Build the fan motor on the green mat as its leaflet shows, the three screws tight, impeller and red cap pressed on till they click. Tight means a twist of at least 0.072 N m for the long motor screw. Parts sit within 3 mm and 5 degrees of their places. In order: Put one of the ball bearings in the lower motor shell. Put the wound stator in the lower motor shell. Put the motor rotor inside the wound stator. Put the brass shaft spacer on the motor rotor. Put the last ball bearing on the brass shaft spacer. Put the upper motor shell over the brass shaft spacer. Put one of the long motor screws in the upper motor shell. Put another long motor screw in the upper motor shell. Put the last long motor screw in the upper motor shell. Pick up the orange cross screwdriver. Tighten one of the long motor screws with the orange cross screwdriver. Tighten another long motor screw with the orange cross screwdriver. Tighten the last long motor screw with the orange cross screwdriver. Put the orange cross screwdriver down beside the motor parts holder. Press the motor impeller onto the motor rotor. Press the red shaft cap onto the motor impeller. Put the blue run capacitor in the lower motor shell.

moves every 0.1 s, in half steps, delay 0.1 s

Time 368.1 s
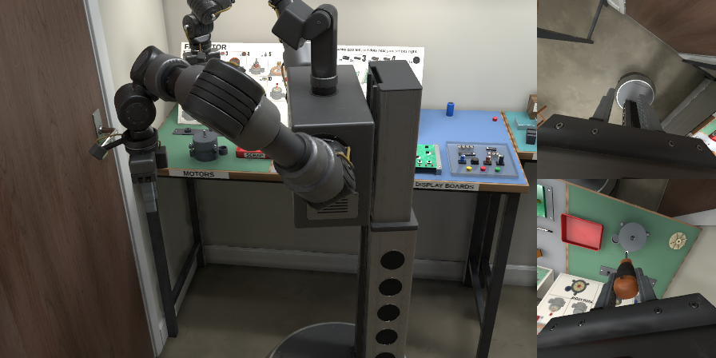C531 R440688706500600500410500457031e500599714 L432669511500600500487500599039e478594467

R501498498500382500500
R501498498500382500500e503500502
R500498500500382500500e503510511
R500500500500384500500
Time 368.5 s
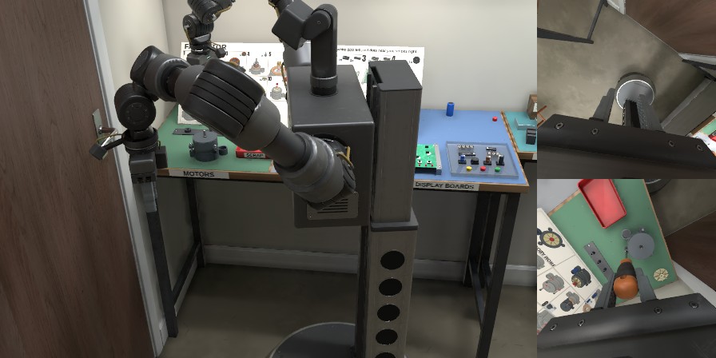C531 R440688706500600501467501405031e500597713 L432669510500600500487500599039e478594467

R499500502500384500500
R500500500500384500500
R501498498500382500500e499498497
R501498498500390500500
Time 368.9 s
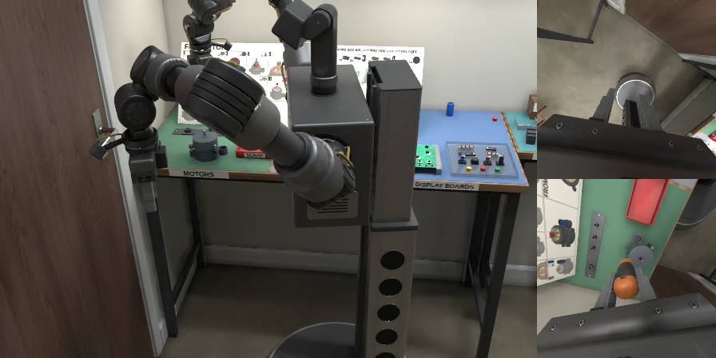C531 R440688706500600500544500410031e500597713 L432669511500600500487500599039e478594467

R500500500498428499500
R501500503498470499500
R500500500500494500500
hold
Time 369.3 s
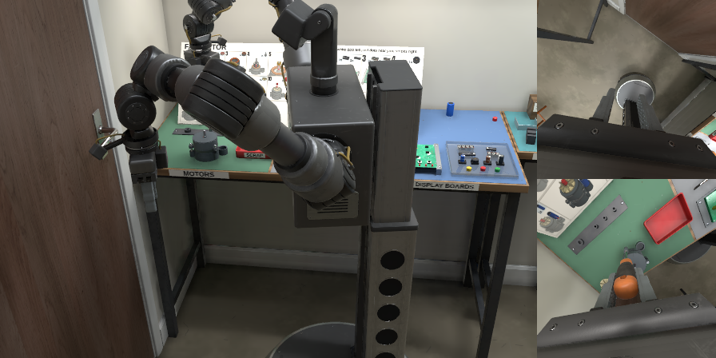C531 R440688706500600499583500445031e500597712 L432669511500600500487500599039e478594467

hold
R500504500
R499508502500508500500
R499508502500544500500
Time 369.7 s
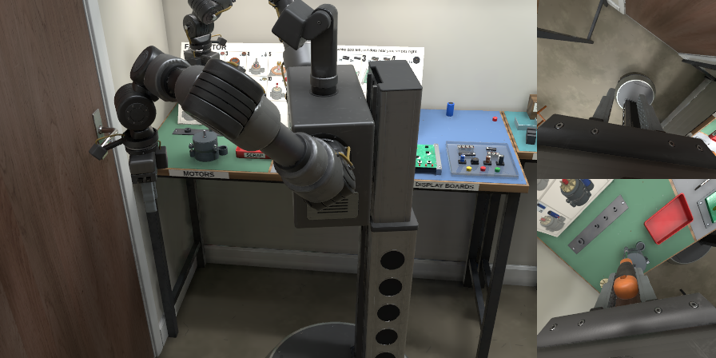C531 R440689706500600500584500445031e500597712 L432669510500600500487500599039e478594467

R500502500500584500500
R500504500500612500500
R502504501500618500500
R502504501500618500500
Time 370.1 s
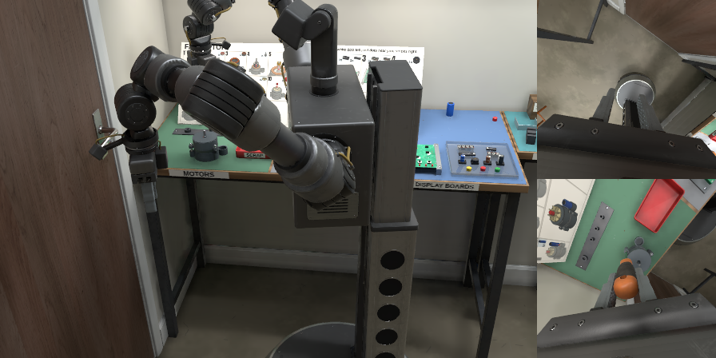C531 R440689706500600500549500413031e500598714 L432669510500600500487500599039e478594467

R502504501500616500500
R502504501500618500500
R502504501500616500500
R502504501500618500500
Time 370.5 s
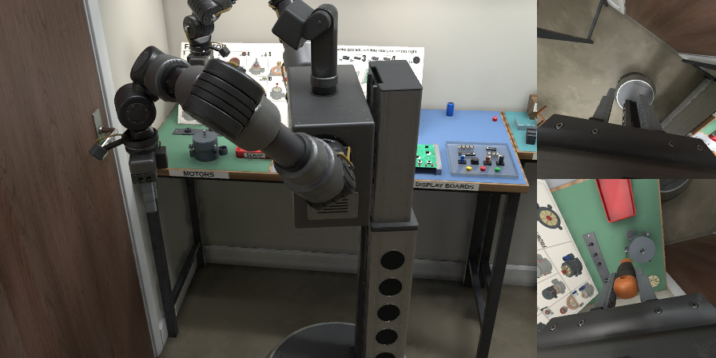C531 R440689706499600500472500404031e500601716 L432669510500600500487500599039e478594467

R502504501500618500500
R502504501498618499500
R502504501498618499500
R500504500498618499500
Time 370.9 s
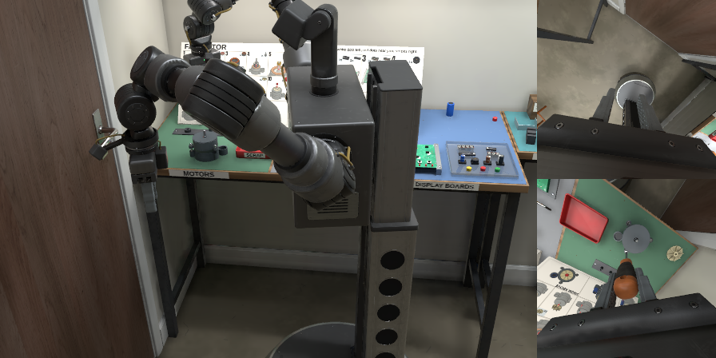C531 R440689706499600501412500452031e500603718 L432669510500600500486500599039e478594467

R500504500498616499500
R500504500498618499500
R500504500498618499500e498498496
R500504500500616500500
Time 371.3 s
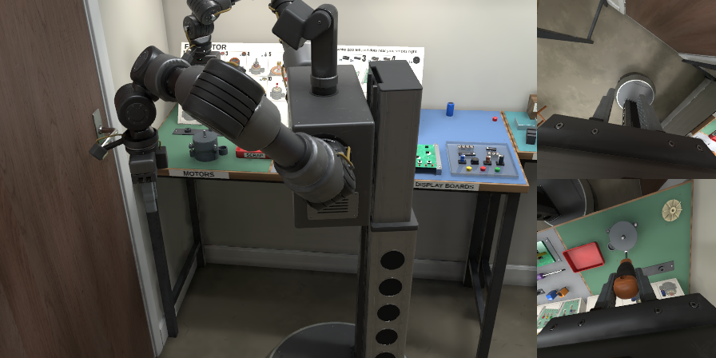C531 R440689706500600501405500530031e500605719 L432669510500600500487500599039e478594467

R501504498500616500500
R500504500500618500500
R500504500498618499500
R500504500497618501500e501496498
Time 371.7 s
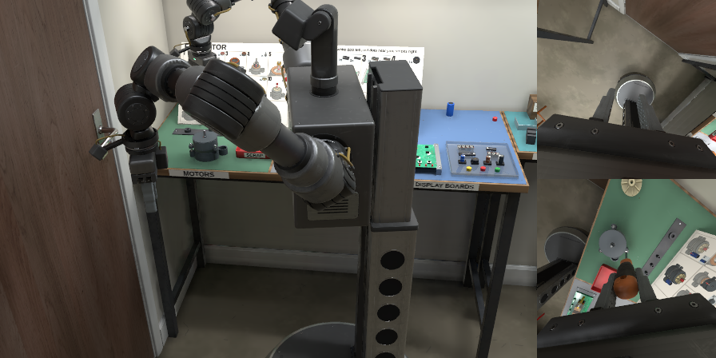C531 R440689706500600501455499589031e499605719 L432669510500600500486500599039e478594467

R500504500500618500500
R500504500500618500500
R500504500498610499500
R501500503497574501500
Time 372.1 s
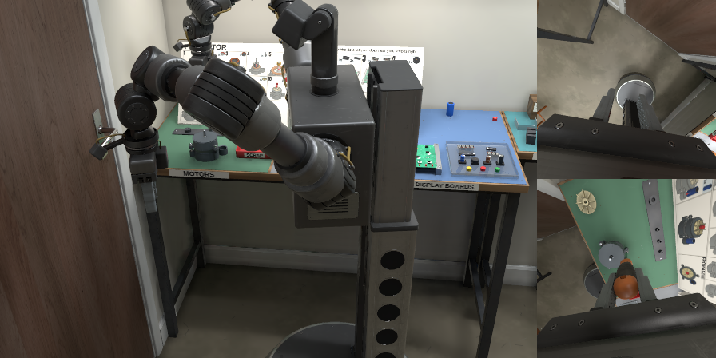C531 R440689706500600501532499595031e499605719 L433669510500600500487500599039e478594467

R502496501497524501500
R502494501500462500500
R501494498500414500500
R499496497500390500500
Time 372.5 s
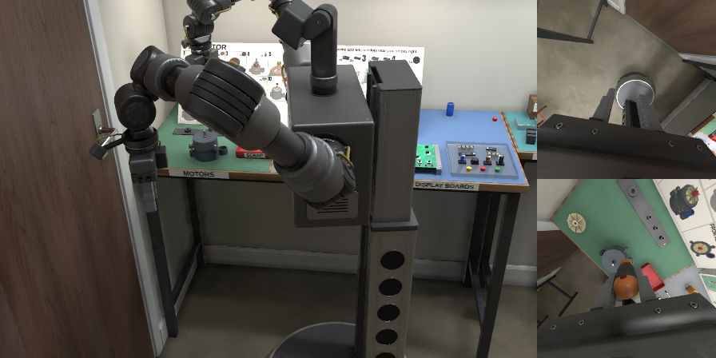C531 R440689706500600500553500585031e500605720 L432669511500600500487500599039e478594467

R498498499500384500500
R499500502500384500500
R499500502500384500500
R502498501500384500500e500496496
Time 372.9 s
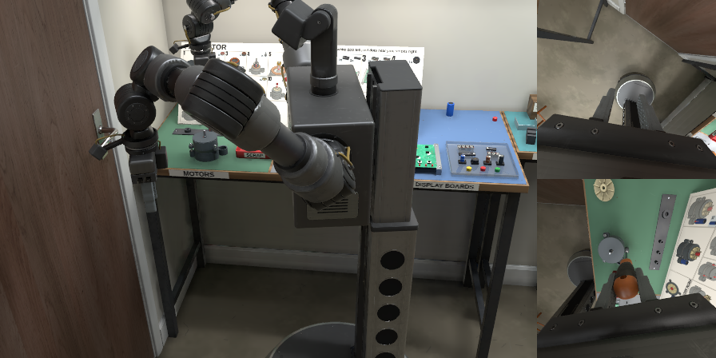C531 R440689706500600500478500598031e500603718 L432669511500600500486500599039e478594467

R501496498502384501500
R501498498502384501500
R502498501500384500500
R502500501500384500500
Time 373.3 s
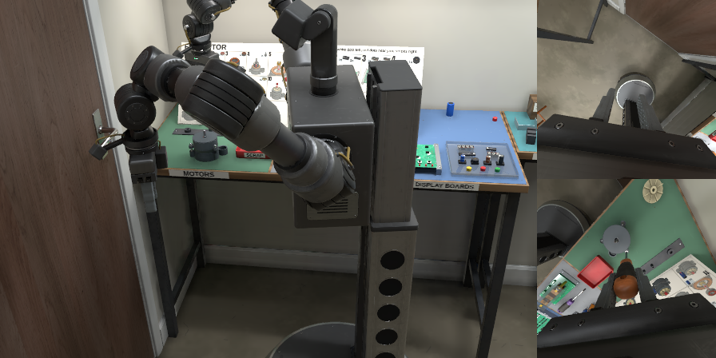C531 R440689706500600501415500553031e500601716 L432669511500600500486500599039e478594467

R500498500500384500500
R500500500500384500500
R500498500500384500500
R500500500500382500500
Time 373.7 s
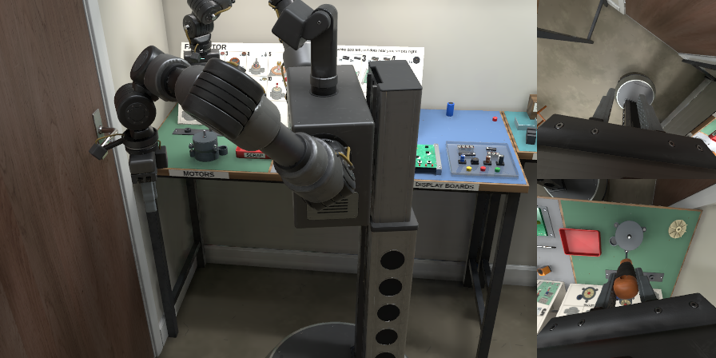C531 R440689706500600500403500477031e500599714 L432669511500600500487500599039e478594467

R500500500500382500500
R501500498500382500500e500504504
R501500498500384500500
R500500500500384500500
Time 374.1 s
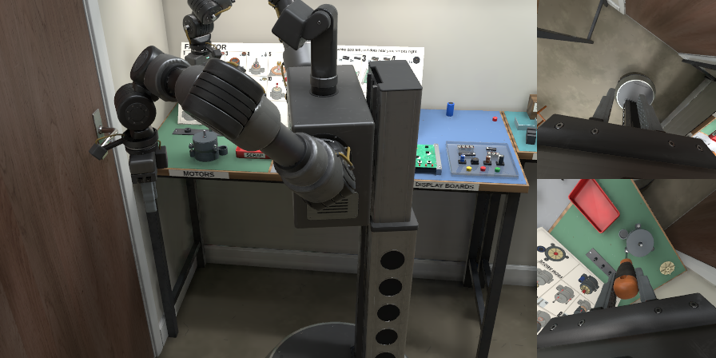C531 R440689706500600500450500414031e500597713 L432669510500600500487500599039e478594467

R500500500500384500500
R500498500500384500500e503500499
R501498498500384500500
R500500500500384500500e502508508
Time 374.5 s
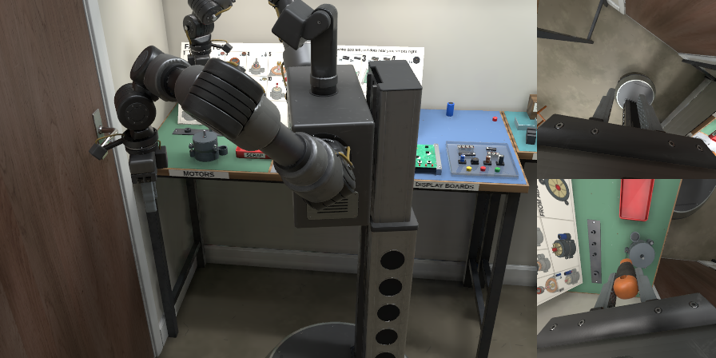C531 R440689706500600500526500403031e500597712 L432669510500600500487500599039e478594467

R502500501500392500500e501510510
R502500501498428499500
hold
R500498500500494500500
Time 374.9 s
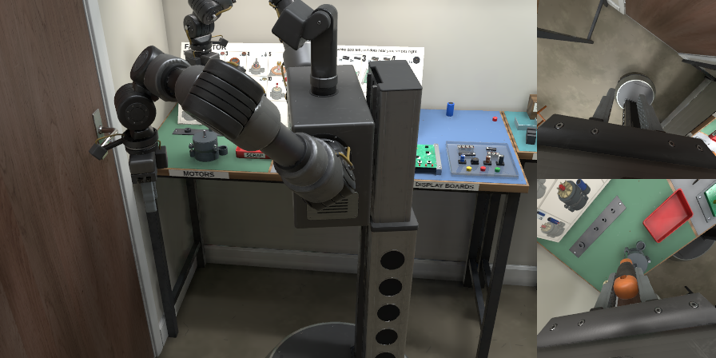C531 R440689706500600500582500443031e501598714 L432669511500600500487500599039e478594467

hold
hold
R501504498
R501508498500506500500
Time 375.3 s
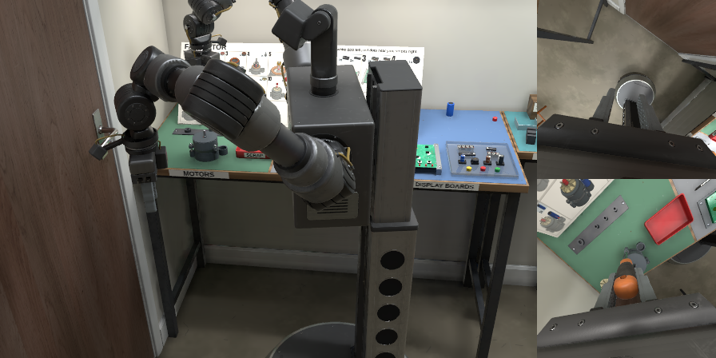C531 R440689706500600500583500445031e501598714 L432669510500600500486500599039e478594467

R501508498500544500500
R501504498500586500500
R498504499500612500500
R498504499500616500500
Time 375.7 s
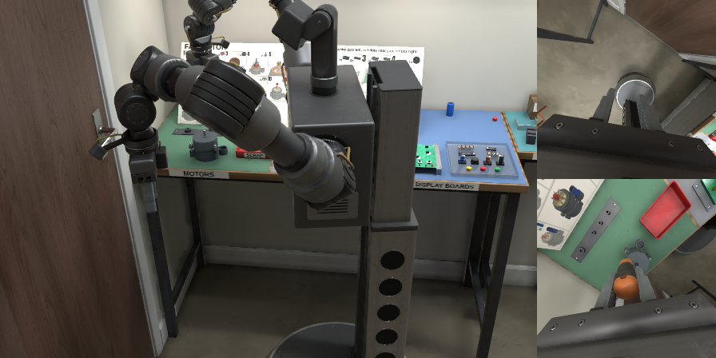C531 R440689706499600500565500424031e501599715 L432669510500600500487500599039e478594467

R499504502498616499500
R500504500500618500500
R500504500500618500500
R500504500500618500500
